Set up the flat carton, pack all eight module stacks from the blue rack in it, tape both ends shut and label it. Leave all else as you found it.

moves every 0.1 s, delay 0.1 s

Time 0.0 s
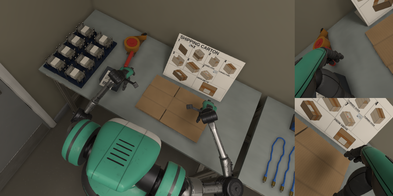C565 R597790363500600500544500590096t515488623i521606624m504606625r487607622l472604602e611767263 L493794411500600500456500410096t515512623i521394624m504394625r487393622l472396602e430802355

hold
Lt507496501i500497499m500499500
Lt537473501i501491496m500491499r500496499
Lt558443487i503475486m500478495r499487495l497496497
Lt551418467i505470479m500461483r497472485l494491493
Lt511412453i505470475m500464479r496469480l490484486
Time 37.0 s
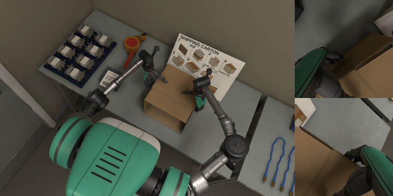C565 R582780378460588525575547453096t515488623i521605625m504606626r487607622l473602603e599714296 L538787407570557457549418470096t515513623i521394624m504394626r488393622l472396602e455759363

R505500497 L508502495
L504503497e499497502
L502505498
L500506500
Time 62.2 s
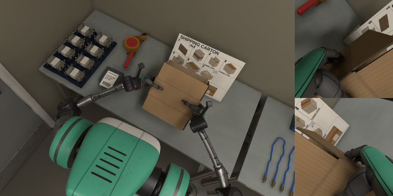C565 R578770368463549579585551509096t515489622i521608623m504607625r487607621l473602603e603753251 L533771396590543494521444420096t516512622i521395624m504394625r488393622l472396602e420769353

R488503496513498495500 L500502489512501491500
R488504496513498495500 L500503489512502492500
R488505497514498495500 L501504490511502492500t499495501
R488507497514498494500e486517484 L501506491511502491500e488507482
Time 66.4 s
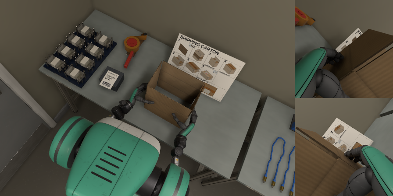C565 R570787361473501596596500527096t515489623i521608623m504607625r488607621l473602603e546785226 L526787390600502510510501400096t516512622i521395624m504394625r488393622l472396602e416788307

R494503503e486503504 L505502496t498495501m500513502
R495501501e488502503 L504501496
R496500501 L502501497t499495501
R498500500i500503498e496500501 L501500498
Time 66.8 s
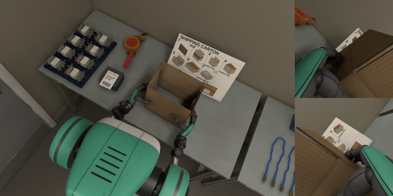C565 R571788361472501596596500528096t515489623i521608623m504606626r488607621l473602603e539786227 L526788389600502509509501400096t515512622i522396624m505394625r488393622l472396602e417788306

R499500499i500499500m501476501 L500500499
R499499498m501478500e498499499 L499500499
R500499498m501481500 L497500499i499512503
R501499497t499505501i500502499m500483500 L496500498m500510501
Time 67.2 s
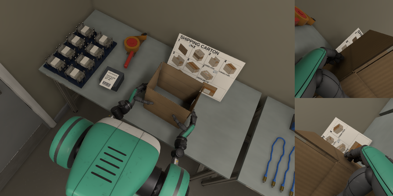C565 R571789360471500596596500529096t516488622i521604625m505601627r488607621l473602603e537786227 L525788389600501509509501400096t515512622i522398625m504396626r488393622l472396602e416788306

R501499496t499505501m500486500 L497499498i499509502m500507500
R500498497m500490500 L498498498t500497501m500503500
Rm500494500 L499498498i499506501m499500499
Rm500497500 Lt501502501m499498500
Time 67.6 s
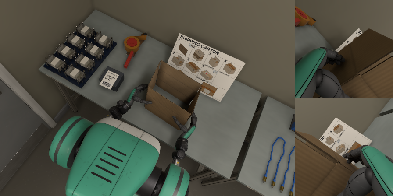C565 R572788358470500595595500530095t515488622i521602625m505594627r488607621l473602603e537786225 L523788389600501508508501400090t514508623i521404627m504403626r488393622l472396602e414787306

Rm500500499 Lt501503500i500505501m500496500
Rm500502499 Lt501504500i500504501m500493500
Rm500503499 Li500503501m501493499
Rm500504500 Li500502500m500495499
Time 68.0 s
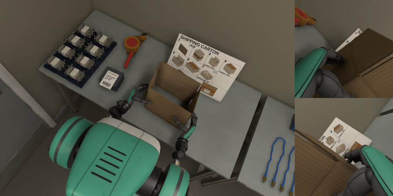C565 R571788358470500595595500530093t515491623i521601626m504596626r488607621l473602603e537785225 L523788389600501508508501400093t515510624i520404627m504400626r488393622l472396602e414787306

Rm500505500 Lt500501500i501500500
Rt501500500m500505500 Li501499499
Rt501498500m500504500 Li501499500
Rt500496500m500504500 Li501497499
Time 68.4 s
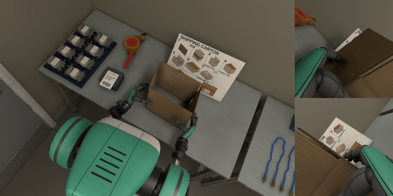C565 R571788358470500595595500530095t515492623i521602626m504603626r488607621l473602603e537786225 L523788389600501508508501400096t515512623i521404627m504394625r488393622l472396602e414787306

Rt500496500 L500500500i500492498
Li500491498
hold
R500500498m500500499e498500499
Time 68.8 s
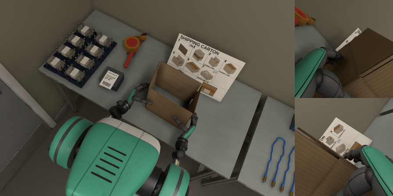C565 R571788358470500595595500530096t515488623i521601626m504606626r488607621l473602603e537786225 L523788389600501507507501400096t515512623i521396625m504394625r488393622l472396602e414787306

R502499493498499497500e506496491
R504498486496497493500
R505496481494496489500
R506497479492495487500e534481473
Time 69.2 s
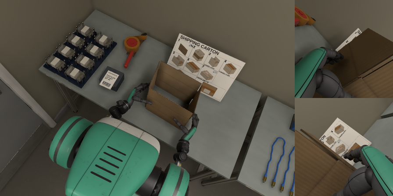C565 R572788355469504595595497532096t515488623i521601626m504606625r488607621l473602603e540784222 L523788389600501507507501400096t515512623i521394624m504394625r488393622l472396602e414787306

R508497481492494486500
R509497485492494486500
R510496491492494485500
R511496495491495485500
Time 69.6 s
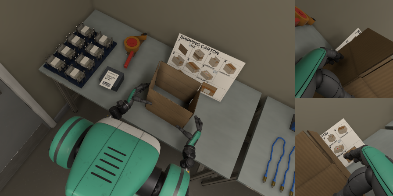C565 R575787347464521591590483540096t515488623i521601626m504606625r488607621l473602603e555775212 L523788389600501507507501400096t515512623i521394624m504394625r488393622l472396602e414787306

R512495498491495486500
R512495499492494486500
R511496500492494486500
R510497501492493486500
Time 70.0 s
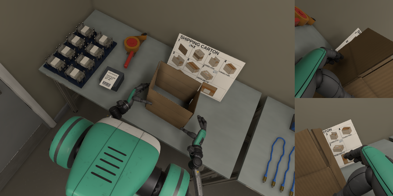C565 R580786346463540584582470550096t515488623i521601626m504606625r488607621l473602603e576763210 L523788389600501507507501400096t515512623i521394624m504394625r488393622l472396602e414787306

R510496503492492487500
R511497505492492487500
R511498506492491487500
R510498507492491487500
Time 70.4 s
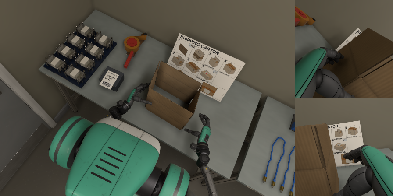C565 R584786346464558573567461563096t515488623i521601626m504606625r488607621l473602603e592748214 L523788389600501508507501400096t515512623i521394624m504394625r488393622l472396602e414787306

R509497507493490488500
R508496507495488489500
R507495507496487490500
R506495507496487490500
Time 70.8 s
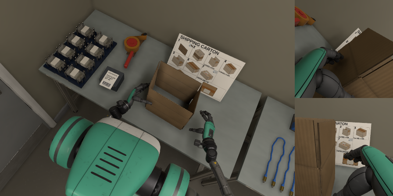C565 R588785349464570562549458576096t515488623i521601626m504606625r488607621l473602603e602735221 L523788389600501508508501400096t515512623i521394624m504394625r488393622l472396602e414787306

R505495506496487490500
R505494506497487491500
R505493506498487491500
R506492506499486491500
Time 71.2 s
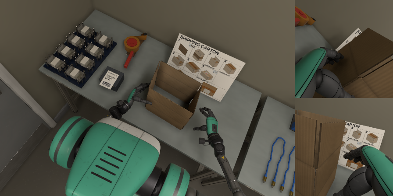C565 R590784351464577552530457585096t515488623i521601626m504606625r488607621l473602603e606728227 L523788389600501508508501400096t515512623i521394624m504394625r488393622l472396602e414787306

R506492505499485492500
R505492505499485492500
R505491504500485492500
R505491503500485492500
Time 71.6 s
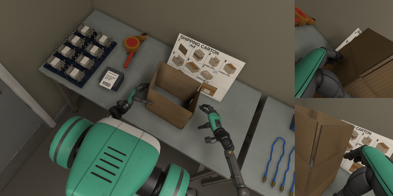C565 R592781353463582543507456589096t515488623i521601626m504606625r488607621l473602603e607730230 L523788389600501508507501400096t515512623i521394624m504394625r488393622l472396602e414787306

R506491501501485493500
R506491500502484493500
R507491500503484493500
R507491500502484493500
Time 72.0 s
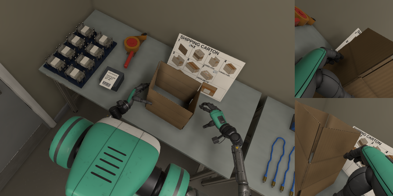C565 R595777353464586536478455587096t515488623i521601626m504606625r488607621l473602603e607736234 L523788389600501508507501400096t515512623i521394624m504394625r488393622l472396602e414787306

R506491499502484494500
R504491498502484494500
R504493498503484495500
R503494498503484495500
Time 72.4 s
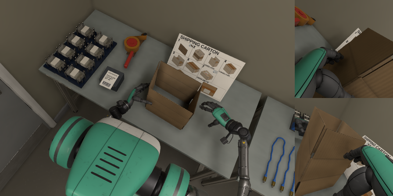C565 R597774352464588530455455577096t515488623i521601626m504606625r488607621l473602603e607741239 L523788389600501508507501400096t515512623i521394624m504394625r488393622l472396602e414787306

R503494498503484495500
R502494498503484495500
R502494498503483496500
R502495497503483496500
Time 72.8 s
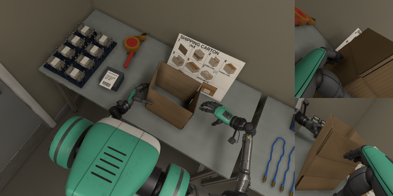C565 R599771351464589526436456562096t515488623i521601626m504606625r488607621l473602603e607744247 L523788389600501508508501400096t515512623i521394624m504394625r488393622l472396602e414787306

R502495497502486496500
R501496498501490497500
R500498499501494498500
hold
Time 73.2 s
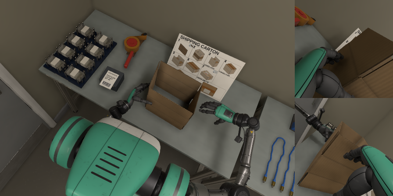C565 R599770350463590522423457548096t515488623i521601626m504606625r488607621l473602603e607746254 L523788389600501508508501400096t515512623i521394624m504394625r488393622l472396602e414787306

hold
R495499502
R489499504
R484500506
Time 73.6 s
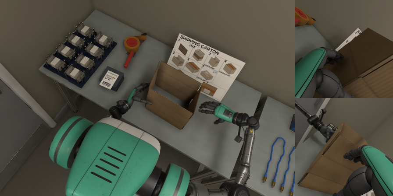C565 R599770350464591522423458547096t515488623i521601626m504606625r488607621l473602603e607746255 L523788389600501507507501400096t515512623i521394624m504394625r488393622l472396602e414787306

R481499507
R479500507e498507503
R479501507
R479504507499500500500i500505498
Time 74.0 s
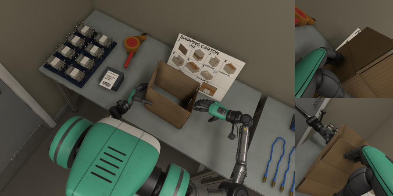C565 R590770353464591522423458547096t515488623i521601626m504606625r488607621l473602603e606747255 L523788389600501508508501400096t515512623i521394624m504393625r488393622l472396602e414787306

R480505507499500499500i500506498
R481510507499500498500i500508497 Lm500503501
R482514506498500497500i501508497m500502501 Lm501505501
R485514504498499497500i501508497m499502501 Li500504502
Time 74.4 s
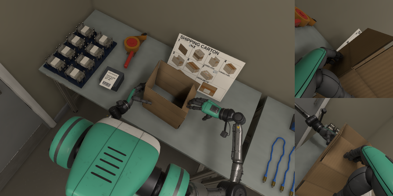C565 R583772356465591522422459548096t515488623i521603625m504605625r488607621l473602603e605749256 L523788389600502508508501400096t515512623i521391623m504390624r488393622l472396602e414787306

R489512503498499497500i500504499m500503501 Li500505502m501506501
R494509501i500501500 Lm500506501
Li500504501m500506501
R498504500
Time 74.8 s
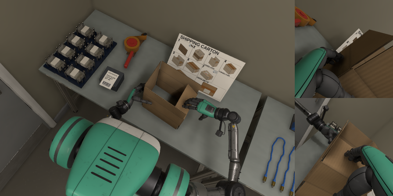C565 R580775357467592520421461548096t515488623i521607624m503605625r488607621l473602603e605750257 L523788389600501508508501400096t515512623i521394624m504393625r488393622l472396602e414787306

Rm501504500
Li500503501
Lm500504501
hold
R496503501499500498500m500505500
R493504501498501498500
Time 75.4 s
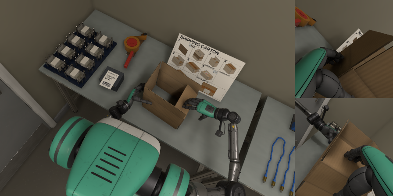C565 R580775357467592520421461548096t515488623i521605625m504605626r488607621l473602603e605750257 L523788389600501508508501400096t515512623i521394624m504394625r488393622l472396602e414787306

R491506501498502497500
R491507502497502497500
R491508502497501496500m501505499 Lm500504502
R492509503496501495500 Li500504501
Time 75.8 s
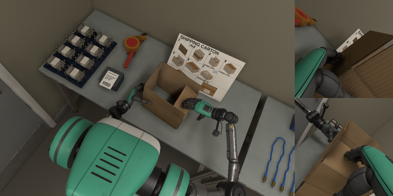C565 R577776357470593520422464551096t515488623i521605625m504607626r488607621l473602603e605750257 L523788389600501508508501400096t515512623i521394624m504394625r488393622l472396602e414787306

R494511502496500493500 Li500504501
R496511502496500493500 Li500505501
R498510501496500494500m500499500 Li500506502m500503500
R499507500496500495500m500498500 Li499507502
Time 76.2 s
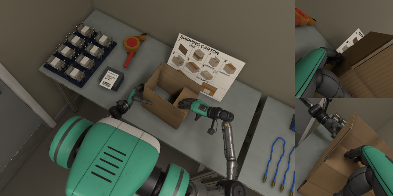C565 R575780358477596516420472553096t515488623i521605624m504611625r488607621l473602603e605750258 L523788389600501508508501400096t515513623i521397625m504395626r488393622l472396602e414787306

R500505500m500497500 Li499508502m501502499
Rm500497501 Li500506501m501501499
Ri500502499m500497501 Li500505501m500500499
Rm500497501 Lt500498501i500505501m500498500
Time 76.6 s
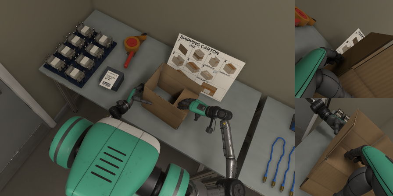C565 R575781358480597513419477553096t515488623i521605625m504609625r488607621l473602603e605750260 L523788389600501508508501400096t515513623i521399625m505397626r488393622l472396602e414787306

Lm499497500
R500502499499500498500i500503499m500497500 Li500506502
R500507499496501493500i500504499 Li500507502
R501512498492502488500 Li500508502
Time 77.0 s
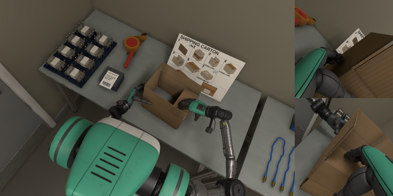C565 R575781358482598512419478554096t515488623i521605625m504607625r488607621l473602603e605750260 L523788389600501508508501400096t515513623i521399626m504394625r488393622l472396602e413787306

R504514497491501487500 Lt500497501
R506514496491500488500i500499500m500498501 Li500506501
R505510497494500492500
hold
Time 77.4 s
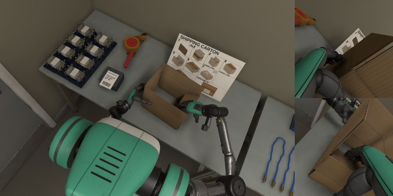C565 R577787357498600501417498556096t515488623i521607624m504606625r488607621l473602603e605748263 L523788389600501508508501400096t515513623i521402626m504394625r488393622l472396602e414787306

hold
Rm500499501 Lt500496501i499506501
hold
R500500500500500500500
R497496501501500502500m500500501
R495490503503500504500 Lt501496502
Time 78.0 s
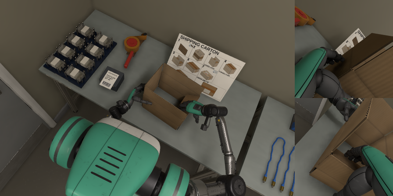C565 R577787357499600500417499556096t515488623i521606624m504606625r488607621l473602603e605748263 L523788389600501508508501400096t515513623i520402626m504394625r488393622l472396602e414787306

R496484503505500508500
R498480501507500511500m500499500 Lt501495502i500506502
R502477499508500512500
R505477497508500511500 Li500502500
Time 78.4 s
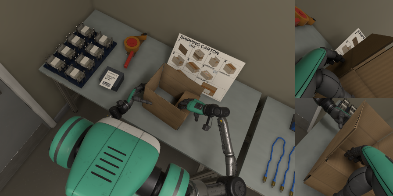C565 R575782358492599506418490556096t515488623i521606624m504606626r488607621l473602603e605748261 L523788389600501508508501400096t516512623i520404626m504394625r488393622l472396602e414787306

R508481496506500508500 Li500499499
R508486496503500505500 Lt499499500i501495498
R505493498m500501500 Lt499500500i501492498
Lt499501500i501489497
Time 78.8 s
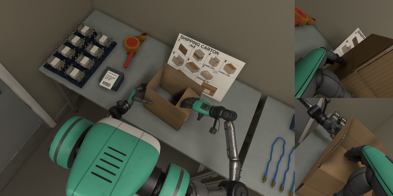C565 R577773357478596515420473554096t515488623i521606624m504606626r488607621l473602603e606747257 L523788389600501507507501400094t516509624i520408628m504394625r488393622l472396602e413787306

Rm500501499 Lt500502499i500489497
Lt500502499i500491497
R500500500
R501504502
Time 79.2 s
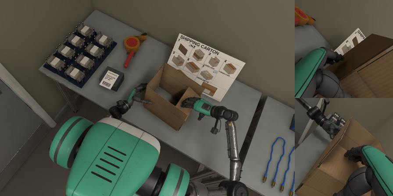C565 R577773357477596515421473554096t515488623i521606624m504606625r488607621l473602603e606747257 L523788389600501507507501400096t515511623i521397625m504394625r488393622l472396602e413787306

R502509504499501498500 Lt500501500
R501514504497501496500
R500517504496501494500
R499519503494501492500m500499501
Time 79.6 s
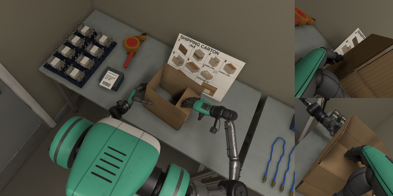C565 R578776358480597514420476555096t515488623i521606624m504607625r488607621l473602603e606748258 L523788389600501507507501400096t515512623i521399626m504394625r488393622l472396602e413787306

R500519502493501490500m500498501
R502518499493500490500
R504518497494500491500m500498501
R505515496495500493500i500499501
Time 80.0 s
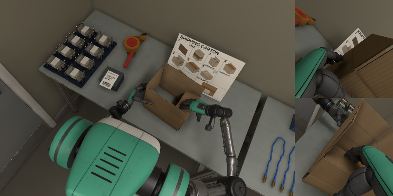C565 R578784358492600505419490557096t515488623i521606624m504607625r488607621l473602603e606748262 L523788389600501508507501400096t515512623i521399626m504394625r488393622l472396602e414787306

R505511496496500495500
R504506498498500497500m499498501
hold
hold
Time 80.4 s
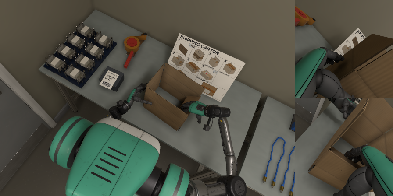C565 R580788357499600500418499558096t515488623i521606624m504607625r488607621l473602603e606748263 L523788389600501508507501400096t515512623i521399626m504394625r488393622l472396602e414787306

Rm500498500
Rt500502501r500496500l500485506
R499502501t500508501m500499500r500490500l500476506
R498503502t500512501i501500500r500487500l500476505
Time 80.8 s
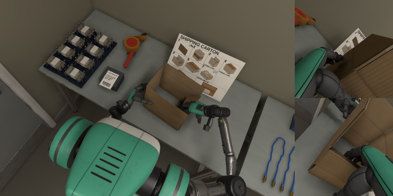C565 R580788357499600500418499558096t515488623i521606624m504607625r488606621l473599604e606748263 L523788389600501507507501400096t515512623i521399626m504394625r488393622l472396602e413787306

R497504503t500514501i501500500r500500501l500491502
R497504503i500501500r500505500l500503500
R496504502r500506500
R496504503t500502498
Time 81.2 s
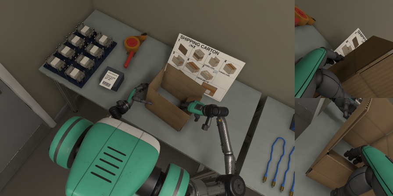C565 R579789358500600500418500558087t515504626i521606624m504606626r488602622l473583609e605748264 L523788389600501507507501400096t515512623i521399626m504394625r488393622l472396602e414787306

R496503503t500507499
R496503503t500510500
R496503503t499511500
R496503502t499511500
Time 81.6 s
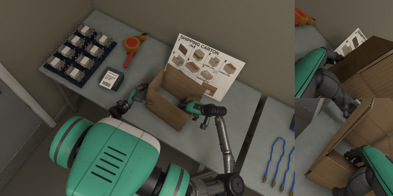C565 R578791359500600500418500558079t516512624i521605625m504606626r488602622l473585609e605749265 L523788389600501507507501400096t515512623i521399626m504394625r488393622l472396602e414787306

Rt500510500
R499501501t500510500
Rt500509500
R500500500t500500499i500496501m500498500r500499500l499514496
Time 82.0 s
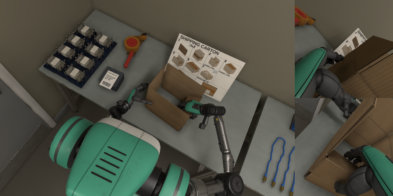C565 R577792360500600500418500558067t515523625i521605625m504606626r488602622l473585609e604750265 L523788389600501507507501400096t515512623i521399626m504394625r488393622l472396602e414787306

Rt500503498i500494502m500497500
Rt501504498i500494502m500496500
Ri500498500m500498500r500499500
hold
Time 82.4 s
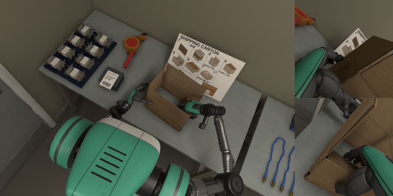C565 R577792360499600500418500558065t515523624i521601626m504603625r488602622l472599605e604750265 L523788389600501507507501400096t515512623i521399626m504394625r488393622l472396602e413787306

Rt500506499i500498500m500499500r500498500l500500501
Rt500508499i500498501m500498500
Rt501509498r500498500l500503499
Rt501510498i500497500m500498500r500498500l500499501
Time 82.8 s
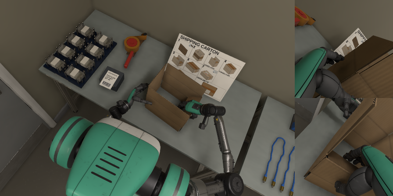C565 R577792359499600500418500558062t515524624i521601626m504602625r488600621l472598606e604750265 L523788389600501507507501400096t515512623i521399626m504394625r488393622l472396602e414787306

Rt501509498i500493501m500497500r500498500
Rt500509498i500492501m500496500r500498500l501500500
Rm500496500r500498500l500499501
Rt500508499i500493501r500498500l500499501
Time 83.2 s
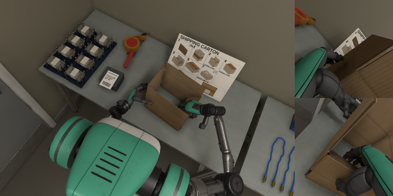C565 R577792359499600500418500558055t516529623i521598626m504600625r488597621l473598606e604750265 L523788389600501507507501400096t515512623i521399626m504394625r488393622l472396602e414787306

Rt501511497i500492501m500496500r500497500l500499500
Rt501513497i499491501m500496500r500497500
Rt501513497i499490501m500495501r500497500l500498501
Ri499490500m500496500r500496500l499498501
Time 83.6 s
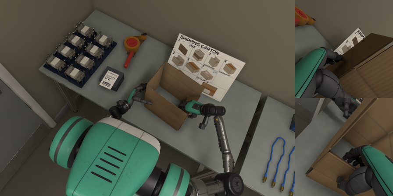C565 R577792359499600500418500558045t516535622i521595626m504596625r488594621l473594607e604750265 L523788389600501507507501400096t515512623i521399626m504394625r488393622l472396602e414787306

Rt501510497i500489500m500496500l499498501
Rt501510497i500489500m500496500r500496500
Rt501511496i500489500m500495500r500496500
Rt501511496i500489500m500495500r500496500l500498501 Li500495498
